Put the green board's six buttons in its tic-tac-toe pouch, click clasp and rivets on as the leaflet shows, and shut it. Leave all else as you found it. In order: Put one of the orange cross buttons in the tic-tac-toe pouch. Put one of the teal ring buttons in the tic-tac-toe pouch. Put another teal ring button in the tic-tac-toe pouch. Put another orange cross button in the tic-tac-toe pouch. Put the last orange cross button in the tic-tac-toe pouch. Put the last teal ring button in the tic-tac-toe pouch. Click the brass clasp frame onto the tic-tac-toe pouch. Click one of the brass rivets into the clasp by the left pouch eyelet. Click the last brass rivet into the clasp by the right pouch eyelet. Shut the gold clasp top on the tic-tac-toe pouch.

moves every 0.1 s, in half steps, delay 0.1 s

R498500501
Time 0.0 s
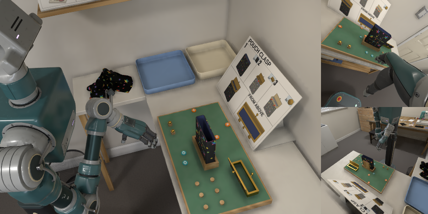C546 R459725426500600500600500495096t515488623i521606624m504606625r487607622l472604602e415725362

Rm500498500
Ri498500500m500481499r500489501l500498501
Ri496500500m500456485r500458494l502476507
Ri495500500m502446462r502437467l506446496
Rm502461457r503451448l507440468
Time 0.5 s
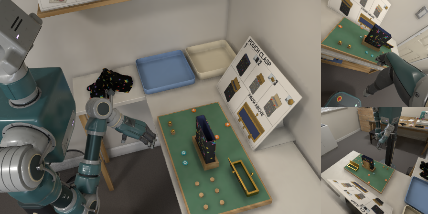C546 R459725426500600500600500495091t515488623i519605624m504582622r487588622l472597606e415725362

Ri498500500m502484470r502479458l505463455
Rl501490466
Rm500499494
Rm500500496r500500498l500502495
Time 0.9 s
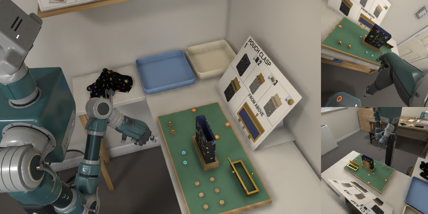C546 R459725426500600500600500495072t515488623i515605624m506544579r490540571l479538566e415725362

R500496500m500500497r500500498l500501497
R500484500r500500498l501500498e500484500
R498468501r500500498e499468498
R498454501r500500498e500454500
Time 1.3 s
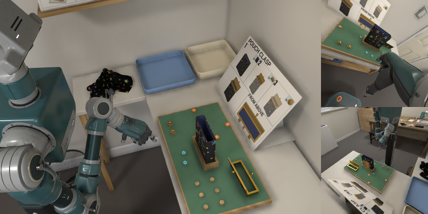C546 R459724426500600500600500495072t515488623i515606624m506544574r490539569l478539560e415724362

R498446501e503452505
R498444501r500501499e503452505
R498448501e502454503
R498456501e500456500
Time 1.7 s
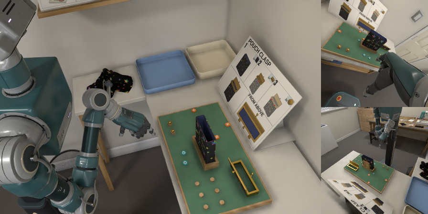C546 R459713426500600500600500495072t515488623i515606624m506544574r490540567l479539560e415714363

R498456501e500456500
R498458501e499456498
R498456501e499456498
R500460500e499456498
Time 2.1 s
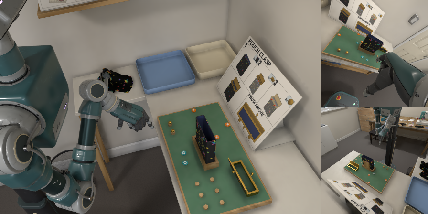C546 R459704426500600500600500495072t515488623i515606624m506544574r490540567l479539560e415705363

R500466500e496458493
R497482499e495472491
hold
hold
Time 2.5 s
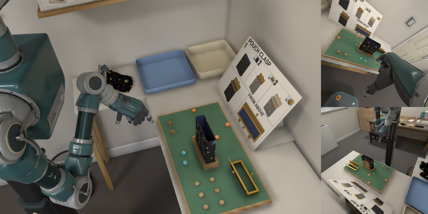C546 R459697426500600500600500495072t515488623i515606624m506544574r490540567l479539560e415697362

hold
hold
hold
B500501501
B501503508
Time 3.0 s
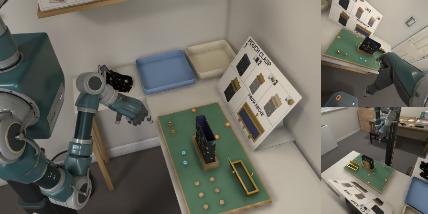C546 R459698426500600500600500495072t515488623i515606624m506544574r490540567l479539560e414697362

B503508521
B505514536
B507520548
B508525559
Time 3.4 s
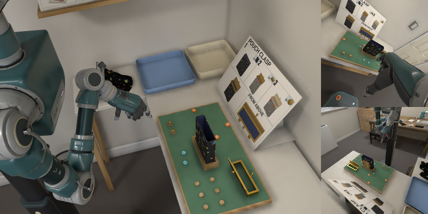C546 R457697433500600500600500501072t515488623i515606624m506544574r490540567l479539560e417697366

R500500504 B508529568
B509531575
B509533579
B510534581
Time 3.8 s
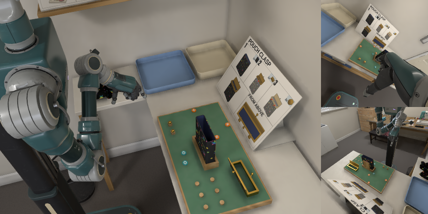C546 R451697458500600500598500521072t515488623i515606624m506544574r490540567l479539560e424697382

B509534581
B509532578
B508530573
B508526565
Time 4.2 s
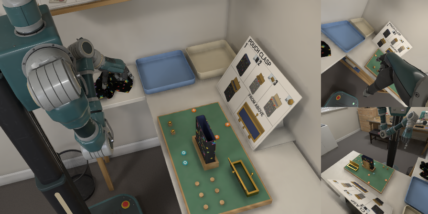C546 R438698483500600500591500542072t515488623i515606624m506544574r490540567l479539560e428697404

B507522555
B506517543
B504513530
B502507517
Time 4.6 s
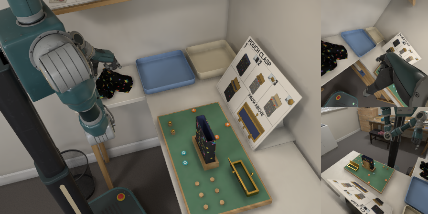C546 R426698498500600500584500555072t515488623i515606624m506544574r490540567l479539560e428697419

hold
hold
hold
hold
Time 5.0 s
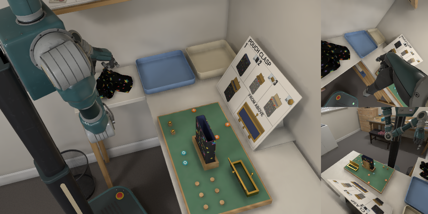C546 R424697499500600500582500557072t515488623i515606624m506544574r490540567l479539560e428697422

hold
hold
R529516498500506500500t500505501i500495501e536502494
R559532494500512500500t500511502i500490502e570500486
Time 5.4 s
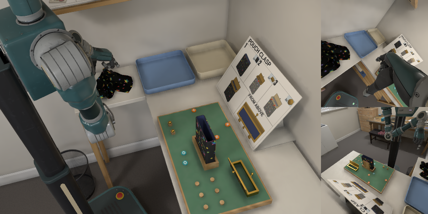C546 R424698499500600500583500556071t515488623i515605624m506544574r490540567l479539560e428697422

R578540492500516500500t500512501i500488501e580500478
R577540493500516500500t500511499i500487495e538502469
R572540494500516500500t500510494i500489491e495508462
R569540493500516500500t500511487i501489484e467510461
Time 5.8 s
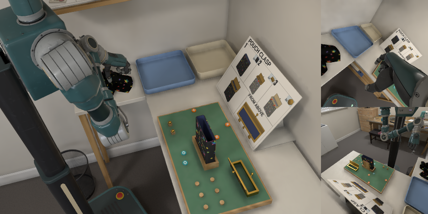C546 R440706498500600500588500547047t515503624i515587623m506544574r490540567l479539560e440697417

R570540490502518499500t501511484i501489487e461508467
R573540491501518497500t501509488i501490492e474506474
R575540490499516498500t500509494i499499499
R575540490499516498500t500507497i501496498m500500499r500500498l500501499
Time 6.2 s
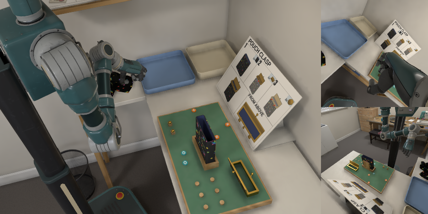C546 R455714496500600500593500536027t517517608i517574608m506544574r490540567l479539560e434699411

R575538490500516500500t500502500i500497500m500499500r500500499
R572538494502516499500t500502500m500499500
R572538494501516497500m500500501r500500501l500500501
R571540492501516497500t500506498i501492497m500500498r500500499l500500499
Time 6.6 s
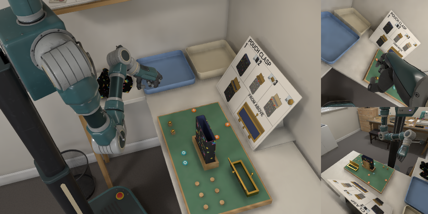C546 R470722494500600500597500526020t516522607i517571608m506543574r490540566l479540559e438699408

R570542490500516500500t500501500i500499500m500501500r500500501l500499501
R570542490500516500500
R570540490500516500500m500500501r500500501
R573536491501516497500
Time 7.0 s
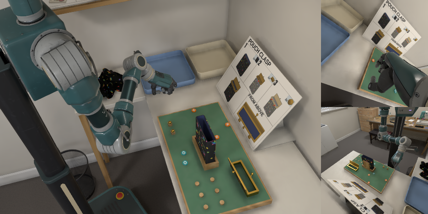C546 R485731492499600500599501515018t516524606i517570608m506544574r490540567l478539560e442699408

R571536492501516497500
R570538495499516498500
R564540496500514500500
R558538497502512499500
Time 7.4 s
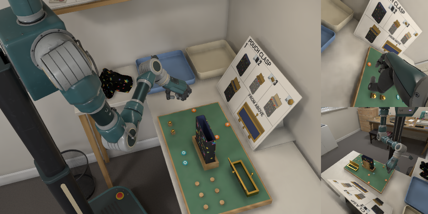C546 R500739490500600499600500504018t516523607i517570608m506543574r490540567l478539560e447697410

R546536497502508499500
R537532497499506498500
R528530500499504498500
R522530502
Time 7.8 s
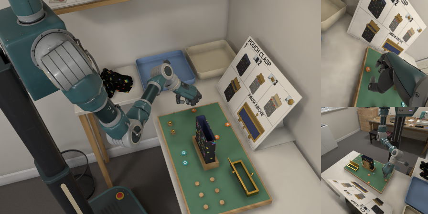C546 R510746490500600499600500498018t516523607i517570608m506543574r490540567l478539560e451696413

R521530500
R518528499
R512518500
hold
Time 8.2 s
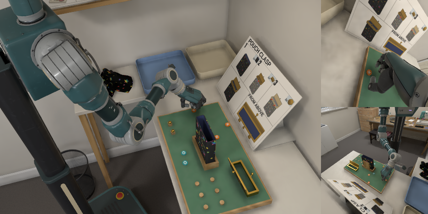C546 R514752490500600499600500498018t516523607i517570608m506543574r490540567l478539560e453695415

hold
hold
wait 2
R496498500
hold
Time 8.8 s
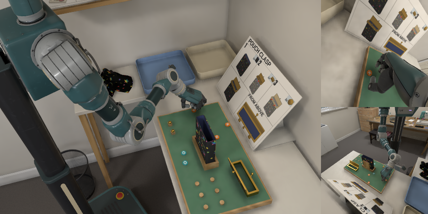C546 R515752490500600500600500498018t516523607i517570608m506543574r490540567l478539560e453695415

hold
hold
R498510501
R497522504
R497528506
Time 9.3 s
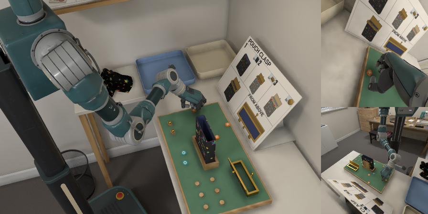C546 R514753490500600500600500498018t516523607i517570608m506543574r490540567l478539560e453695415

R499526507
R499522503
R498514501
R497510499
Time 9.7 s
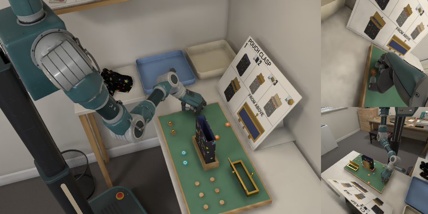C546 R515758491500600499600500498018t516523607i517570608m506543574r490540567l478539560e453695417

R497508499
hold
hold
Rt501503500i500497500
Rt501505500i500495500
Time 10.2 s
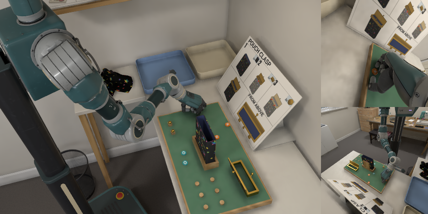C546 R515760491500600499600500498018t516523607i517570608m506543574r490540567l478539560e453695417

Ri501495500
Ri501495500
Rt500502500i500495501
R498500501i500495500
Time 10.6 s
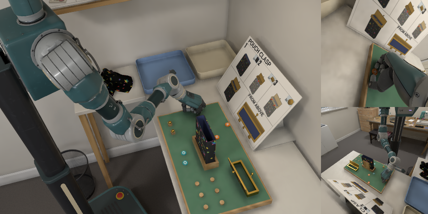C546 R515760491500600500600500498011t517528607i518565607m506543574r490540567l478539560e453695417

Rt500503500i500498500
Rt500500499i500499499r500500499l500501499
Rt501502498i501497498m500500497r500500497l501500497
Rl501500497
Rt500503499i500496499m500500497r500500497l501501497
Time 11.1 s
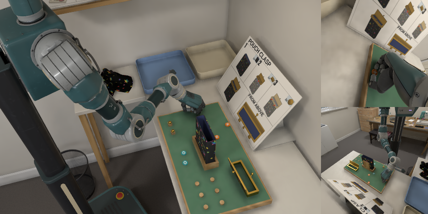C546 R515760491500600499600500498009t517529606i518562607m506543573r490540565l479539559e453695417

Rm500500497r500500497l501500497
Rm500500497r500500497l500500498
Ri501495498m500500497r500500497l500500498
hold
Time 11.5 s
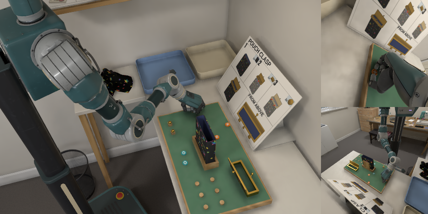C546 R515760491500600500600500498008t518530606i518562608m506543569r490540561l479539555e453695418

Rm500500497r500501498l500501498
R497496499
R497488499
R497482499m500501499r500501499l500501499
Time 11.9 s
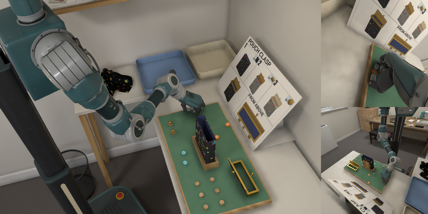C546 R515760491500600499600500498008t518530607i518562608m506543565r490541559l479540553e453695417

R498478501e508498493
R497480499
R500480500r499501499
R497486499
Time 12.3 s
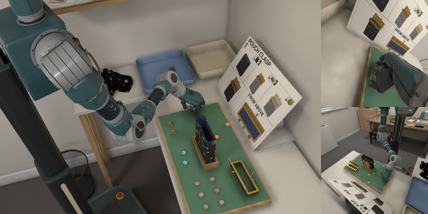C546 R515756491500600500600500498007t518531606i518561607m506544565r490541558l478541552e454695416

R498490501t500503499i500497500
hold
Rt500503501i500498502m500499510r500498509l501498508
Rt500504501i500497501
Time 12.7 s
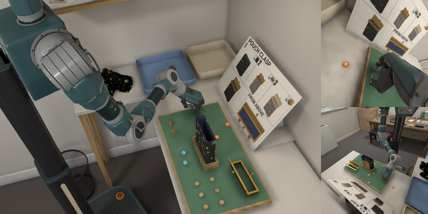C546 R515754491500600499600500498001t517534605i519556607m506544565r490542558l478541552e454695416

Ri500496501
Rt500504500i501495500
Rt500499500i500501500
R496498514t500493501i499511500
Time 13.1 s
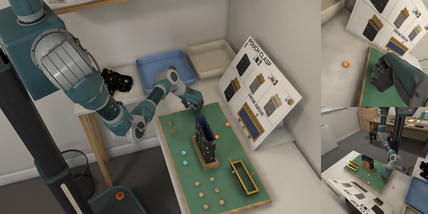C546 R515754491500600499600500498000t517538606i519552608m506543574r490540566l479539560e454695416

R495500532t500487501i498517500
R495500549t499488500i498514500
R495500551
R494500550e514482545
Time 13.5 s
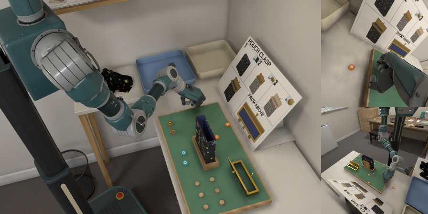C546 R514755497500600499600500498016t517525607i517569608m506543574r490540566l479539560e454694421

R493500548t500499500e524478542
R495500544e529476539
R495502540e528476537
R496508530e522478531
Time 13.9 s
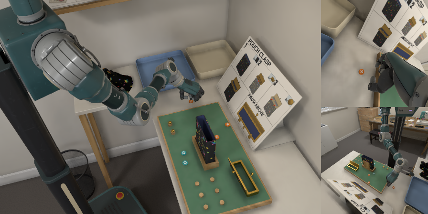C546 R514755507500600499600500498018t517524606i517570608m506543574r490540566l479539560e458690430

R497512520e516482525
R495518512e511486519
R495522507e507490517
R496524505e507490517
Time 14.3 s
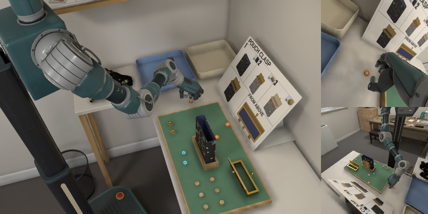C546 R513758511500600499600500498018t517524606i517570608m506543574r490540566l479539560e462686435

R497524504e507488517
R496522505e505488518
R496520505e504488519
R496514505e502490515
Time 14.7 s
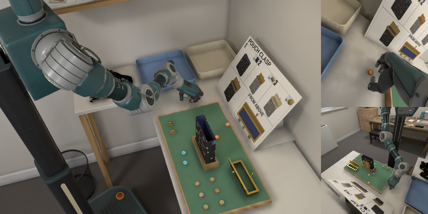C546 R513763512500600499600500498018t517524606i517570608m506543574r490540566l479539560e463684438

Re500494509
hold
hold
R500506500
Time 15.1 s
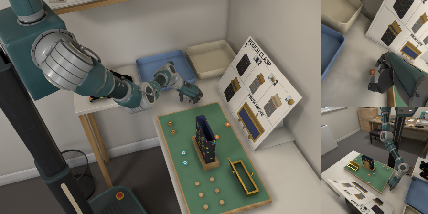C546 R513765512500600500600500498018t517524606i517570608m506543574r490540566l479539560e463683439

R501512502
R501512502
R500510500
R497508499
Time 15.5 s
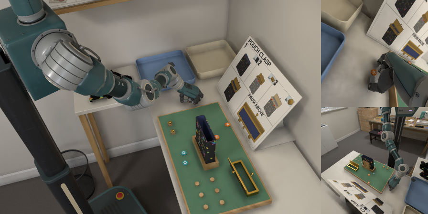C546 R514767512500600499600500498018t517524606i517570608m506543574r490540566l479539560e463682442

R497508499
hold
Ri500501501
hold
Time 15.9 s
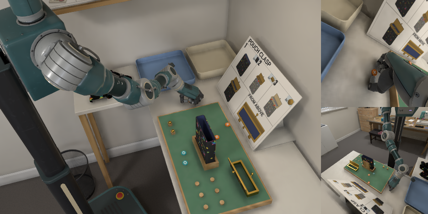C546 R514767512501600500600499498018t517523606i517570607m506543574r490540566l479539560e462681443

hold
Rt501505500i501496501
hold
Ri500496501
Ri500496501
Rt500502501i500496501
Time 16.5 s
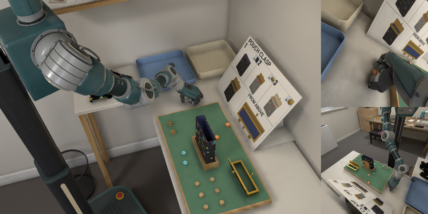C546 R514767513501600500600499498012t517527606i518566607m506543574r490540566l479539560e462681443

Rt500502501i500496501
Rt500503501i500496501
Ri500500501
Rt500501499i500499499m500500499r500500499l500500499
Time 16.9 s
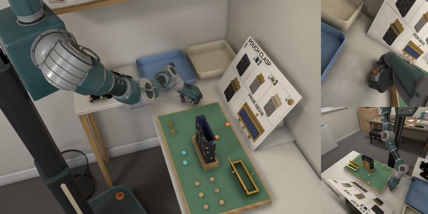C546 R514767513501600500600499498008t517530607i518563608m506543574r490540566l479539560e462681443

Rt501502498i501497498m500500497r500500497l500500497
hold
Ri500496500m500500497r500500497l501500497
Rm500500497r500500497
Rm500500497l501501498
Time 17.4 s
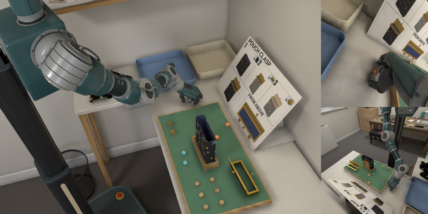C546 R514767513501600500600499498008t518530606i518563607m506543571r490540563l479539557e462681443

Rt500502499m500500497r500500497l500500498
Ri501497499
Rt500501500i500499500m500500501r500500501l500500501
Rt500499500i500501500
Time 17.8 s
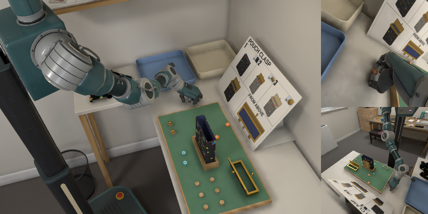C546 R514767513501600500600499498008t518530606i518563607m506543567r490540560l479539554e462681443

Rt500498500
Rt500497500i500502500
Rt499496501i499503501
Rt499496501i499505501
Rt500496501i499505501
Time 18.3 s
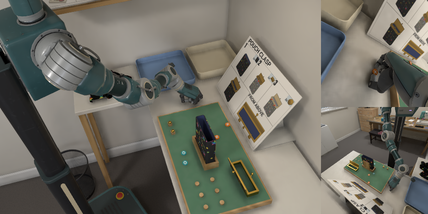C546 R514768513501600500600499498010t517528605i518564606m506543569r490540562l479540556e462681443

Rt500496501i499505501
hold
Rt500497502i499503502
R497502495m500500505r500500504l500499504
R497500495t500501501i500499501m500500504r500500503l500499503
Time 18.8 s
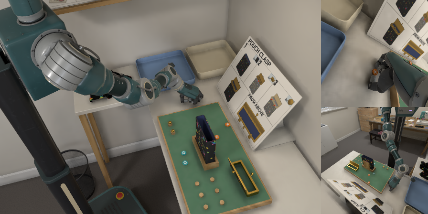C546 R514767513500600500600500498015t517525605i517568606m506543569r490540562l479540556e462681443

R497500495t500503500i500497500m500501499r500501499l500500499
R496500493m500500497r500500497l501501497
R497502495m500500497r500500497
R496504497m500500497r500501497l501501498
